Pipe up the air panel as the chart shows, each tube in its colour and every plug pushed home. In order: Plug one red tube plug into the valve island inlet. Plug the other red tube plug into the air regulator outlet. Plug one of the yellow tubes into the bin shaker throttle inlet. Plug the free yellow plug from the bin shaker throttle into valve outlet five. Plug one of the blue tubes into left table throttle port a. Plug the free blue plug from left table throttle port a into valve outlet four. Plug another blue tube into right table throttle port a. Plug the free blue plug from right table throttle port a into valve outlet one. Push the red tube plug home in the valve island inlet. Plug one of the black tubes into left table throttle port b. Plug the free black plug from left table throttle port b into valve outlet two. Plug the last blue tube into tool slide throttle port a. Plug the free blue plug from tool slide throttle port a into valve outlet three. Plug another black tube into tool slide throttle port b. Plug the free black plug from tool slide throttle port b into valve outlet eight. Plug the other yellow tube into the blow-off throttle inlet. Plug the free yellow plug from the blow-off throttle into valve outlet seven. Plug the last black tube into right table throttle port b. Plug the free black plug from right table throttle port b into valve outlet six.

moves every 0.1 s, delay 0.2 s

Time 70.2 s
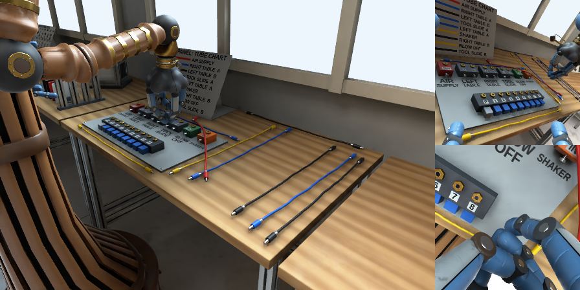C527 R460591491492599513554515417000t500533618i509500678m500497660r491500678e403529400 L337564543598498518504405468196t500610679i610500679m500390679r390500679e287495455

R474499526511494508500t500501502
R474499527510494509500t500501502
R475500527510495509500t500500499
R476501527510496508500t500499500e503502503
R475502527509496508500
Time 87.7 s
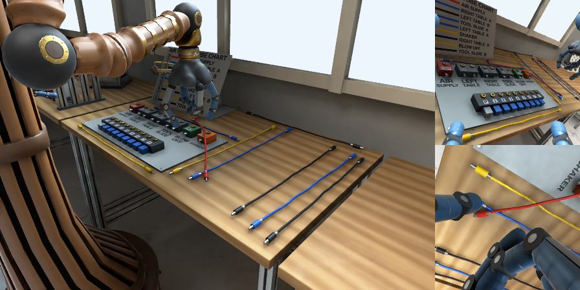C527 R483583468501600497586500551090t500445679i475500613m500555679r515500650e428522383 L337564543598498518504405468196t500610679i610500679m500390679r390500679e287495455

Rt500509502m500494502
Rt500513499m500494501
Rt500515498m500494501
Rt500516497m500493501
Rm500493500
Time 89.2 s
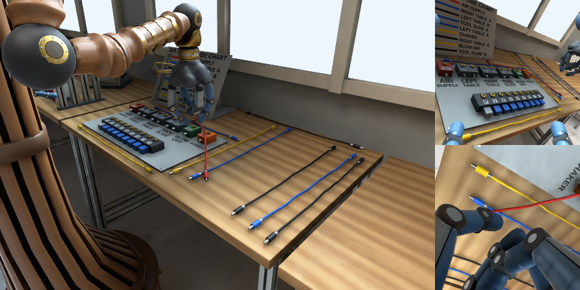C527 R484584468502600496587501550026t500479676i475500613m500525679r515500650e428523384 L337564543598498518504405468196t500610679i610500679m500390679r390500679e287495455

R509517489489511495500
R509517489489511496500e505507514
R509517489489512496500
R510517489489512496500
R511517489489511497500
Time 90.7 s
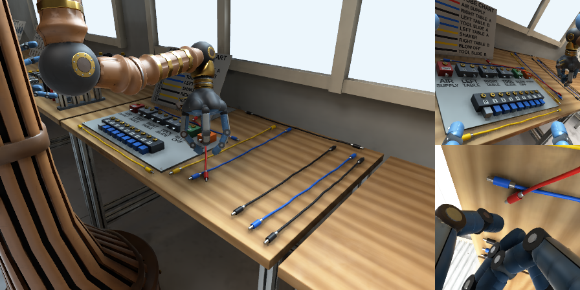C527 R494602454504589455600501509025t500481675i475500613m500525679r515500650e430531402 L337564543598498518504405468196t500610679i610500679m500390679r390500679e287495455

hold
R500500500
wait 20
R500505496497500500500
R499511490495500499500
R499516486493501499500
R499518484491501499500
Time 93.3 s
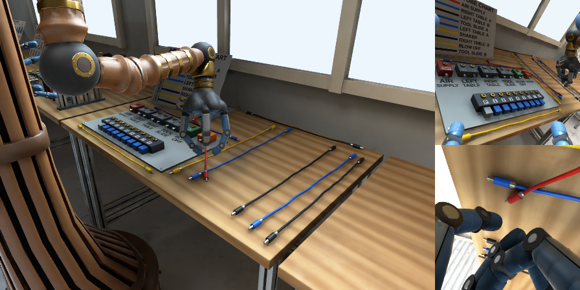C527 R494603453504589454600501509028t500478675i475500613m500525679r515500650e430531403 L337564543598498518504405468196t500610679i610500679m500390679r390500679e287495455

R500518486492500499500e506501503
R500516490494500500500
R500515494496500500500
R500514498
R500512500
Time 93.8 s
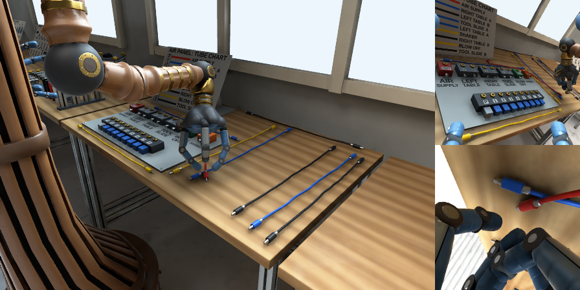C527 R494612445504581442600501508028t500478675i475500613m500525679r515500650e432532404 L337564543598498518504405468196t500610679i610500679m500390679r390500679e287495455

R500511501
R500509502
R500507503
R499504506
R499502508
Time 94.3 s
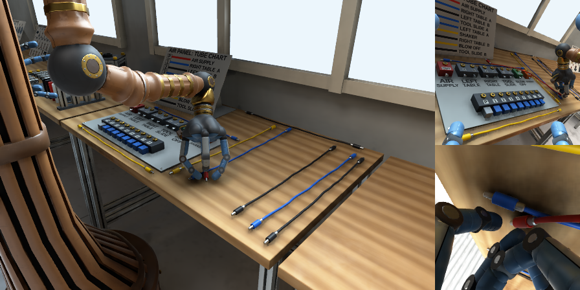C527 R494619445504580441600501508028t500478675i475500613m500525679r515500650e432532407 L337564543598498518504405468196t500610679i610500679m500390679r390500679e287495455

R499501509
R499501508
R499500506
R499500505t500502499
R500500505t500503497
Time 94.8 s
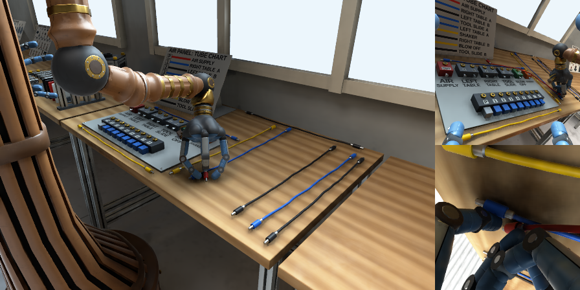C527 R493620448504580441600501508028t500478675i475500613m500525679r515500650e432533410 L337564543598498518504405468196t500610679i610500679m500390679r390500679e287495455

hold
Rt500495500
Rt500491501
R499500500t500493501
Rt500492501
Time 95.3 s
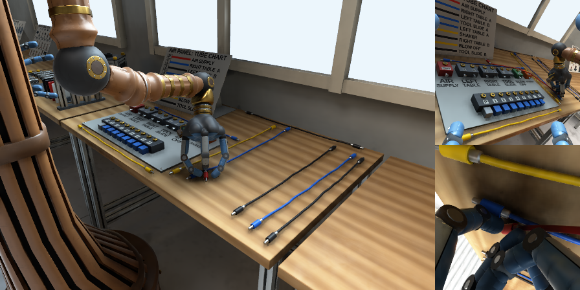C527 R493620450504581441600501508025t500480672i475500613m500525679r515500650e432534412 L337564543598498518504405468196t500610679i610500679m500390679r390500679e287495455

Rt500496500
Rt500498499
Rt500504497
Rt500509496
Rt500514493
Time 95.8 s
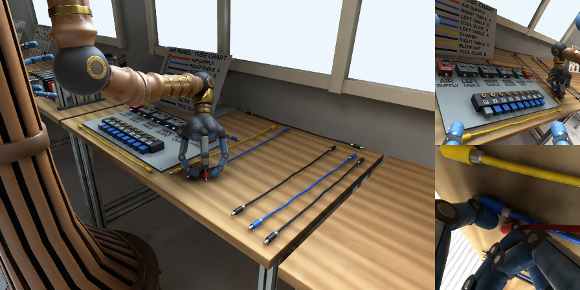C527 R493620450504581441600501508033t500472672i475500613m500525679r515500650e432534412 L337564543598498518504405468196t500610679i610500679m500390679r390500679e287495455

Rt500509495
hold
Rm501500500
hold
Rt500499500
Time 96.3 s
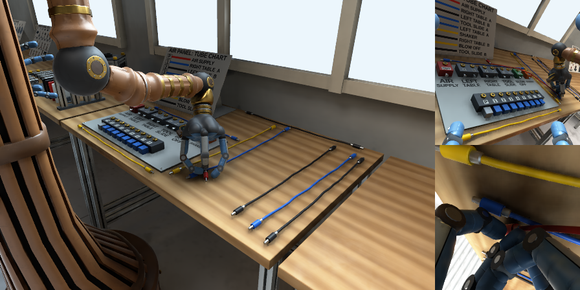C527 R493620450504581441600501508020t500485665i475500613m500525679r515500650e432534411 L337564543598498518504405468196t500610679i610500679m500390679r390500679e287495455

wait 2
R501495499t500500501
R501490497t500500501
R500488495
R500489495499500500500t500499501m499500500
R500493498t500499501
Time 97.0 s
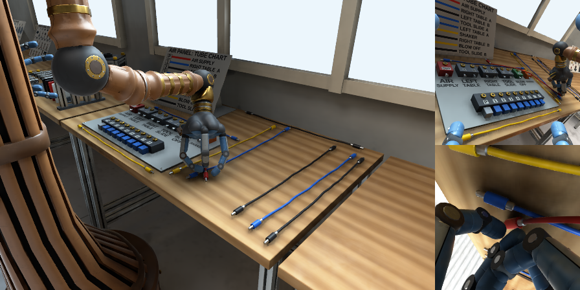C527 R493617449504581441600501508021t500484665i475500613m501525679r515500650e432533410 L337564543598498518504405468196t500610679i610500679m500390679r390500679e287495455

R500497500t500499502
hold
Rt500499502
Rt500499502
Rt500497501i499500502r499500503
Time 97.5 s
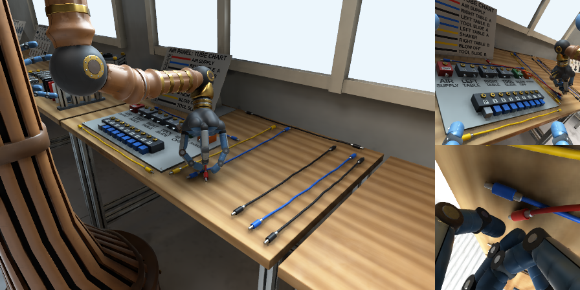C527 R493615448504580440600501508022t500483667i475500613m500525679r515500650e432533409 L337564543598498518504405468196t500610679i610500679m500390679r390500679e287495455

R500500500t500498499
Rt500497499r499500503
Rt500499499r500500503
Rt500500498
Rt500501498
Rt500502498r501500500
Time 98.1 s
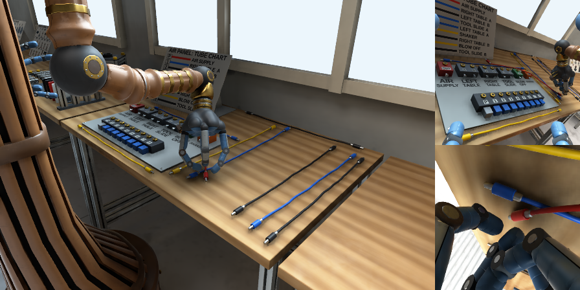C527 R493615448504580440600501508026t500480667i474500614m500525679r512500656e432533409 L337564543598498518504405468196t500610679i610500679m500390679r390500679e287495455

Rt500502497
Rt500502498
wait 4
Rt500499501
hold
hold
Rt500500501
Rt500500501
hold
Rt500499501
Rt500499502
hold
Rt500499502
hold
Rt500501498
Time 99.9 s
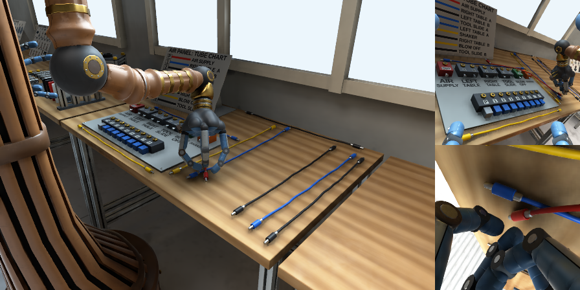C527 R493615448504580440600501508025t500480668i474500614m500525679r512500657e432533409 L337564543598498518504405468196t500610679i610500679m500390679r390500679e287495455

Rt500500498
hold
Rt500500498
Rt500501498
Rt500502498
Rt500501498
Rt500501499
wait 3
Rt500500501
hold
Rt500499501
Rt500499501
hold
Rt500500501
Rt500491501
hold
Rt500491501
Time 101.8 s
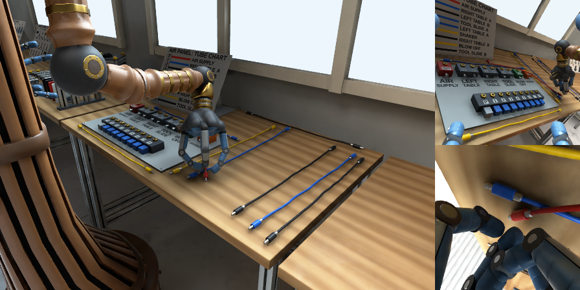C527 R493615448504580440600501508024t500481665i474500614m500525679r512500657e432533409 L337564543598498518504405468196t500610679i610500679m500390679r390500679e287495455

Rt500490502
Rt500489502
Rt500488503
Rt500490502
Rt500494502
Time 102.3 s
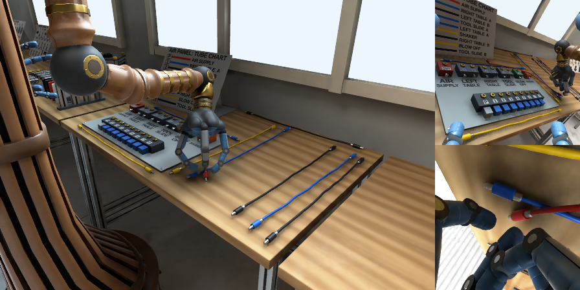C527 R493615448504580440600501508039t500466668i474500614m500525679r512500657e432533409 L337564543598498518504405468196t500610679i610500679m500390679r390500679e287495455

Rt500496502
Rt500498502
Rt500498502
Rt500498502
Rt500497503
R500498502501500500500t500497503e503498497
R500494506504500500500t500497503
R500488511508500501500t500498502
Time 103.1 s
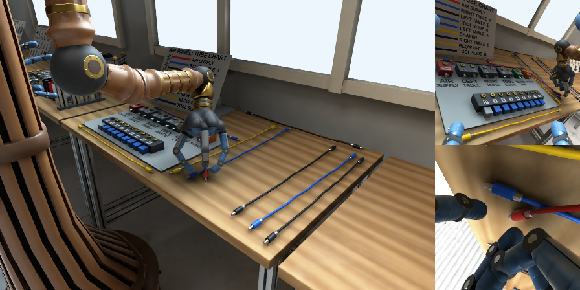C527 R493615448504580440600501508051t500454673i474500614m500525679r512500657e432533409 L337564543598498518504405468196t500610679i610500679m500390679r390500679e287495455

R500482516511500501500
R499479519513500501500
R499482520513500501500
R498485521513499502500
R498489523513499502500
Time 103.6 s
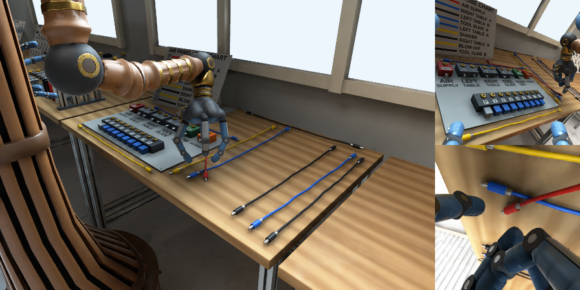C527 R493608455504589454600500509055t500451677i474500614m500525679r512500657e431532405 L337564543598498518504405468196t500610679i610500679m500390679r390500679e287495455

R498492524512500502500
R498495525512500501500
R497497526512500501500
R497498526512500501500e499500500
R496499527511500501500
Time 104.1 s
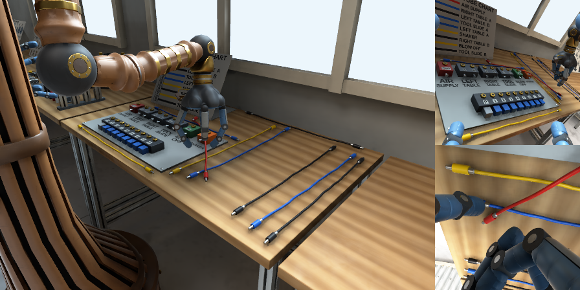C527 R492602468502597476600500510055t500451677i474500614m500525679r512500657e428531404 L337564543598498518504405468196t500610679i610500679m500390679r390500679e287495455

R496499526511500501500
R497499525510500501500
R498500519508500501500
R499500513506500501500
hold
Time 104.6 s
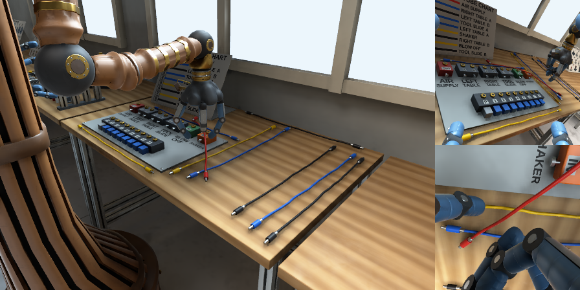C527 R490602483500600495600500510055t500451677i474500614m500525679r512500657e427532405 L337564543598498518504405468196t500610679i610500679m500390679r390500679e287495455

hold
R500500500
hold
R500501499499500500500
R502506496498501500500
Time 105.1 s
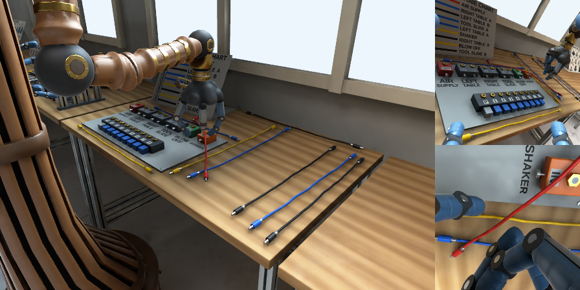C527 R490602487499600501600501510055t500451677i474500614m500525679r512500657e426532406 L337564543598498518504405468196t500610679i610500679m500390679r390500679e287495455

R504511494496502499500
R505514491495502499500
R505516491495502500500
R504515493496501500500
R502513496e503500500
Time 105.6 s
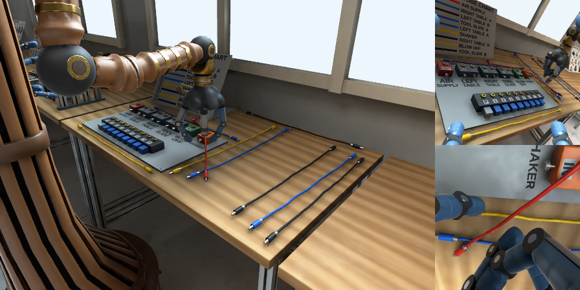C527 R491607483500600495600501507055t500451677i474500614m500525679r512500657e426533407 L337564543598498518504405468196t500610679i610500679m500390679r390500679e287495455

R501512497
R500512498
R500511499
R500509500
R500506500
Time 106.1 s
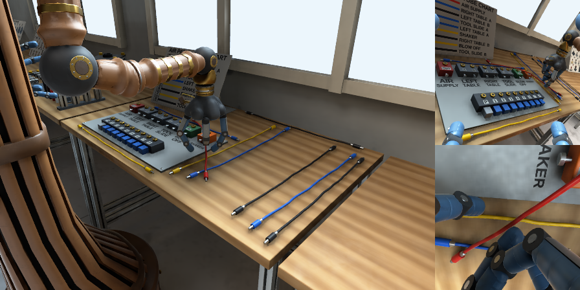C527 R492614481500600492600501507055t500451677i474500614m500525679r512500657e427533408 L337564543598498518504405468196t500610679i610500679m500390679r390500679e287495455

R501503501
R501501501
hold
hold
Rt500511502m500494500
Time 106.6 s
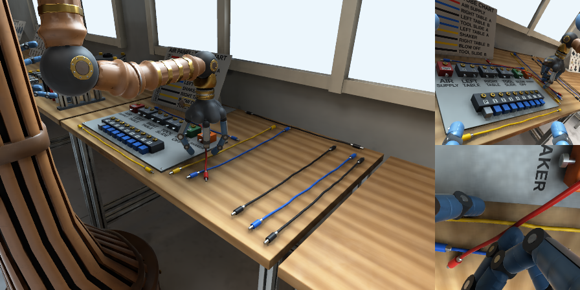C527 R493617481500600492600501507055t500451677i474500614m500525679r512500657e427533408 L337564543598498518504405468196t500610679i610500679m500390679r390500679e287495455

Rt500504505
Rt500504505m500494500
Rt500505505m500494500
Rt500505504m500494500
Rt500505503m500494499
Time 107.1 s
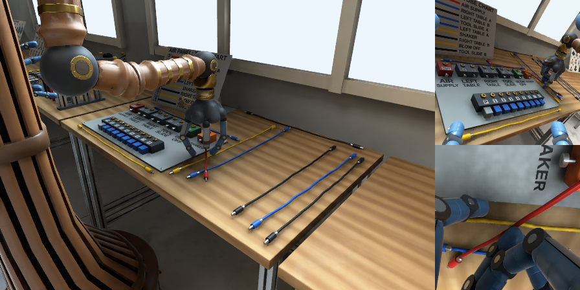C527 R493617481500600492600501507044t500456682i474500614m500519679r512500657e427533408 L337564543598498518504405468196t500610679i610500679m500390679r390500679e287495455

Rt500510500m500494499
Rt500514498m500494499
Rt500516497m500496500
Rt500517495m500498500
Rt500517494
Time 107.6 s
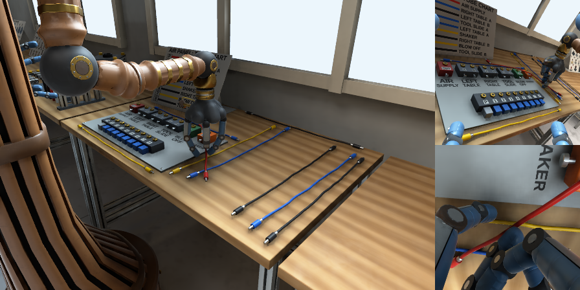C527 R493617481500600492600501507021t500471684i474500614m500511679r512500657e427533408 L337564543598498518504405468196t500610679i610500679m500390679r390500679e287495455

Rt500517493
hold
hold
hold
hold
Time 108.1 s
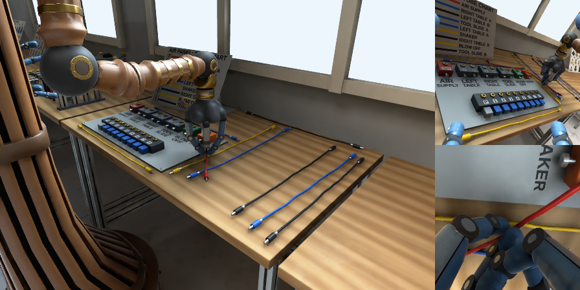C527 R493617481500600492600501507003t500490678i474500614m500512679r512500657e427533408 L337564543598498518504405468196t500610679i610500679m500390679r390500679e287495455

R499496499
R499492498
R500489497
R501489497
R502490498
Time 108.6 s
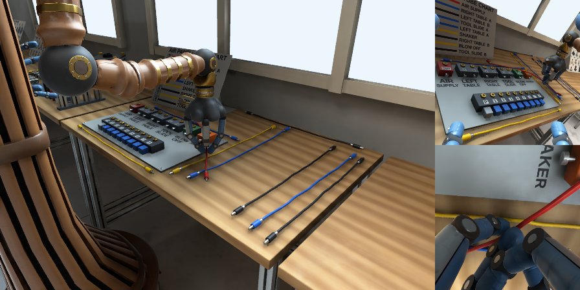C527 R492614480500600492600501507002t500490678i474500614m500512680r512500657e427533407 L337564543598498518504405468196t500610679i610500679m500390679r390500679e287495455

R504492497
R509493493500496500500
R514494488500492500500e506498494
R517495485499489500500
R518496483499488500500
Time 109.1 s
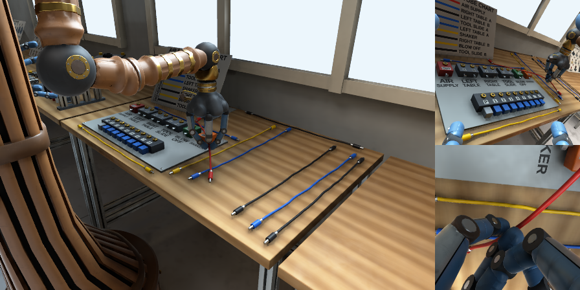C527 R495609477500600492599501511002t500490678i474500614m500512680r512500657e427532406 L337564543598498518504405468196t500610679i610500679m500390679r390500679e287495455

R517500482500488500500
R516505483500488499500
R515509484500489499500
R514510485500491500500e506496491
R510510489500494500500
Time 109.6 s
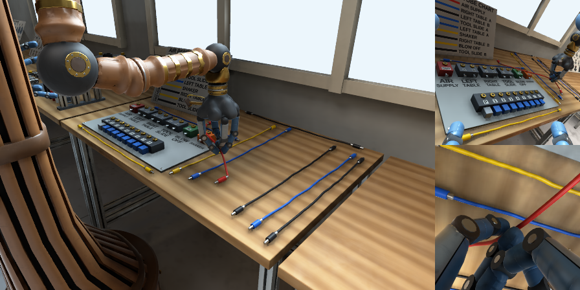C527 R505610468502600492595500533002t500490678i474500614m500512680r512500657e430531402 L337564543598498518504405468196t500610679i610500679m500390679r390500679e287495455

R506510494
R503510497500499499500
R502509499
R501508499
R501506500
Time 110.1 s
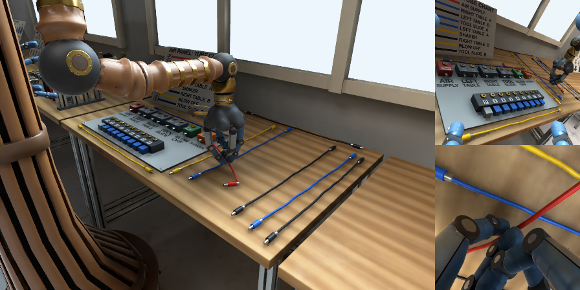C527 R509616463503600492592501540002t500490678i474500614m500512680r512500657e432530400 L337564543598498518504405468196t500610679i610500679m500390679r390500679e287495455

hold
hold
hold
hold
hold
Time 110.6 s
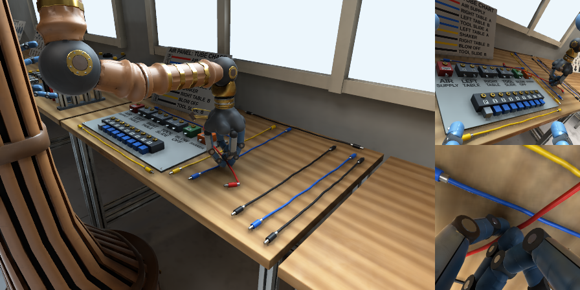C527 R509618463503600492592500540002t500490678i474500614m500512680r512500657e432530400 L337564543598498518504405468196t500610679i610500679m500390679r390500679e287495455

hold
R499495501
R499490501
R499486501
R498484502
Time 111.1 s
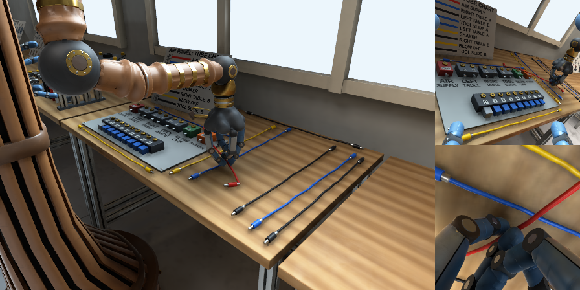C527 R509616463503600492592500540002t500490678i474500614m500512680r512500657e431530400 L337564543598498518504405468196t500610679i610500679m500390679r390500679e287495455

R497483503
R496484503500501500500
R495485502500503501500e500499497
R493485502500505501500
R491485502500506500500
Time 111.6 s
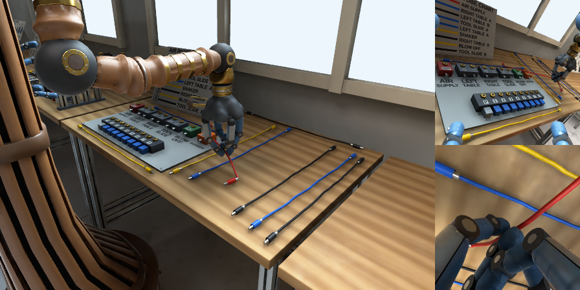C527 R507608464503600492592500539002t500490678i474500614m500512680r512500657e431530399 L337564543598498518504405468196t500610679i610500679m500390679r390500679e287495455

R490486502499507500500
R491489502499506500500
R494492503500505500500
R497496502
hold
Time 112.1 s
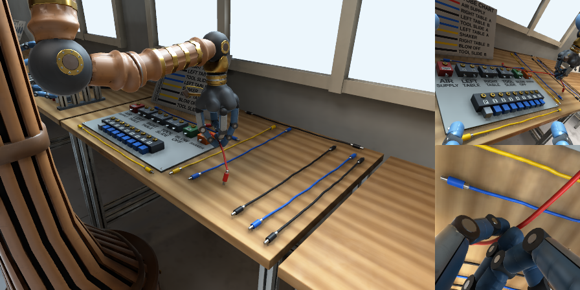C527 R503601465503600492596500528002t500490678i474500614m500512680r512500657e429529397 L337564543598498518504405468196t500610679i610500679m500390679r390500679e287495455

hold
hold
hold
hold
R495493501500501500500
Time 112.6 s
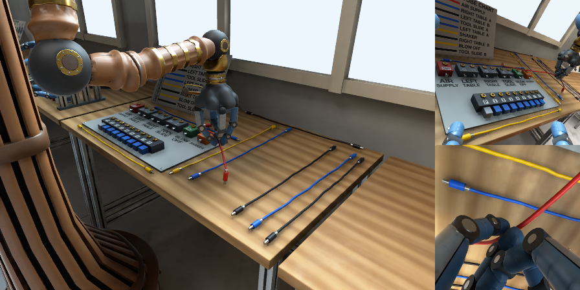C527 R502600465502600492596500527002t500490678i474500614m500512680r512500657e428529398 L337564543598498518504405468196t500610679i610500679m500390679r390500679e287495455

R491485502500503500500
R486479502500504500500
R483476504500505501500
R481476506500506501500e497499498
R481479508499506501500
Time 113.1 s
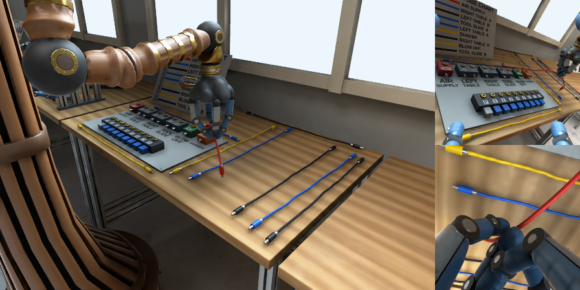C527 R498593466502600492597500523002t500490678i474500614m500512680r512500657e427529396 L337564543598498518504405468196t500610679i610500679m500390679r390500679e287495455

R481483510499507500500
R480487512500508500500
R478489514500508501500
R476490517500508501500
R474492519499509501500
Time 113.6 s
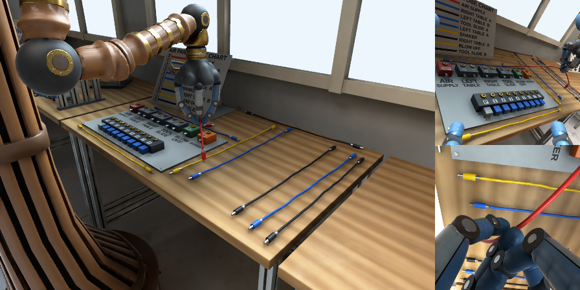C527 R487583471501600492600500509002t500490678i474500614m500512680r512500657e424529396 L337564543598498518504405468196t500610679i610500679m500390679r390500679e287495455

R473493520500510501500e499503508
R473493521500510500500
R473494521500510500500
R473495521500510501500
R474496522500511501500
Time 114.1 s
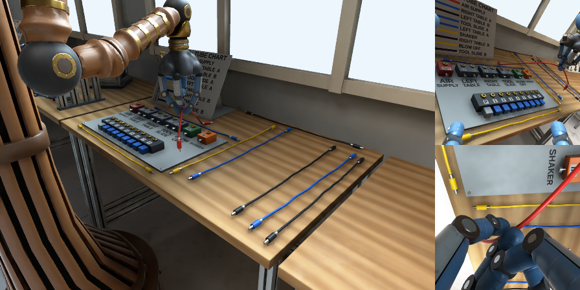C527 R472579482500600492600500492002t500490678i474500614m500512680r512500657e422530400 L337564543598498518504405468196t500610679i610500679m500390679r390500679e287495455

R475497522500511501500
R476498522500510501500
R476498523500510501500
R477499523500511501500e509503511
R481500521500510501500e520502506
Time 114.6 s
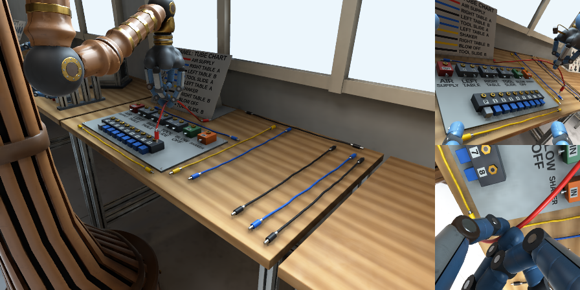C527 R458577494497600492596500472002t500490678i474500614m500512680r512500657e420533407 L337564543598498518504405468196t500610679i610500679m500390679r390500679e287495455

R484500518501508501500e524501505
R486499517501508501500e523501506
R485499521501509501500e521502512
R483499526501511501500e516503518
R482499528501512502500e507504522
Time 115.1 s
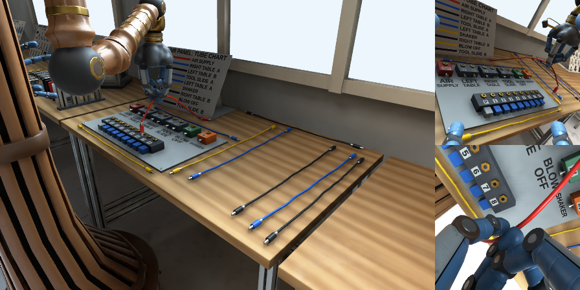C527 R449577505495600493589501455002t500490678i474500614m500512680r512500657e429534412 L337564543598498518504405468196t500610679i610500679m500390679r390500679e287495455

R482499528501511502500
R482499527501511501500
R482499527502511501500
R483499526502510501500
R484499524501509501500
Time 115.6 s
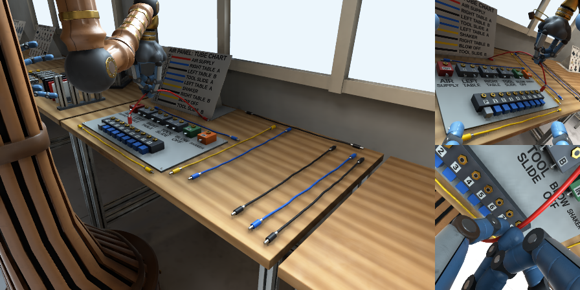C527 R439577520492600495578503437002t500490678i474500614m500512680r512500657e432536424 L337564543598498518504405468196t500610679i610500679m500390679r390500679e287495455

R484499524501508501500
R485501523502507501500
R485501522502507501500
R485500521501507501500
R485499521501507501500
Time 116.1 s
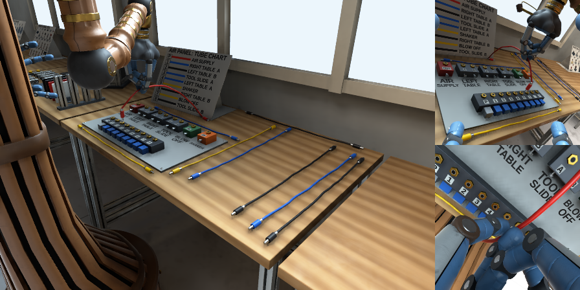C527 R430577534490599499566506425002t500490678i474500614m500512680r512500657e428537435 L337564543598498518504405468196t500610679i610500679m500390679r390500679e287495455

R486500521501506501500
R487500520502506501500
R488501520501506501500
R489500520501505500500
R489501519502505500500
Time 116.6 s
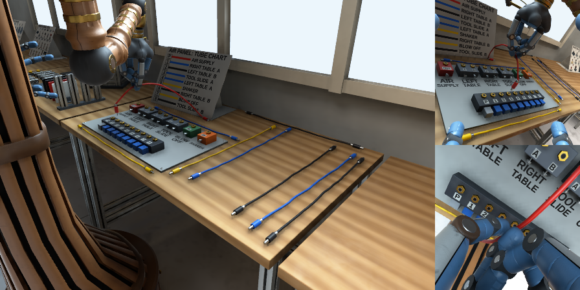C527 R422577546488599502556508418002t500490678i474500614m500512680r512500657e425537445 L337564543598498518504405468196t500610679i610500679m500390679r390500679e287495455

R488501519502505501500
R489502518501504501500
R490502519501504501500
R492502517502504501500
R494500513
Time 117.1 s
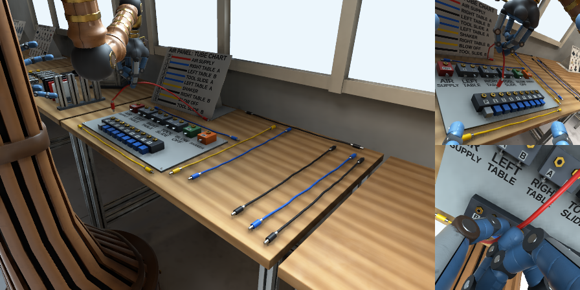C527 R416578557488599504549510413002t500490678i474500614m500512680r512500657e423537453 L337564543598498518504405468196t500610679i610500679m500390679r390500679e287495455

R496500508501501500500
hold
R500499500
hold
hold
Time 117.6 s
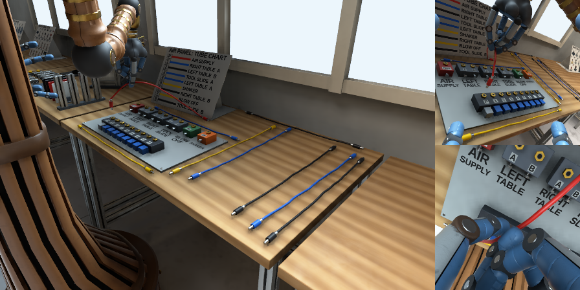C527 R413578563488599506546511412002t500490678i474500614m500512680r512500657e421536458 L337564544598498518504405468196t500610679i610500679m500390679r390500679e287495455

hold
hold
hold
R501499498
hold
